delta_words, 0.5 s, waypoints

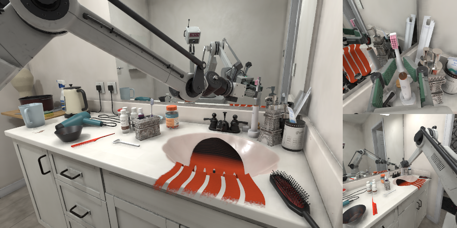R 357 134 736, 90 27 35, 37 0 -93, 17. Base. Camera 325, -1 26 96, 100 5 0

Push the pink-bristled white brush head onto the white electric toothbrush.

R right 1 down 7 tipaway 0 close 17
